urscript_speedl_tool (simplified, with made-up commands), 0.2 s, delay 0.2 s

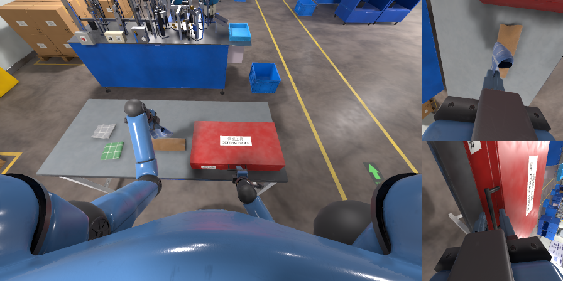R 155 772 276, 2 71 70, 2 -70 71, 30. L -304 625 484, 1 95 33, -3 33 -94, 3. Base. Head 0 58. Camera 1671, 0 85 53, 100 0 0

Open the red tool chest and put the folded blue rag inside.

right: speedl(in_tool([-0.004, -0.004, 0.025, 0.00, 0.00, 0.00]), a=5)
right: rq_move(187)
left: speedl(in_tool([0.000, 0.000, 0.000, 0.00, 0.00, 0.00]), a=5)
left: rq_move(255)
set_base([0.000, 0.000, 0.00])
set_head([0.00, 0.00])
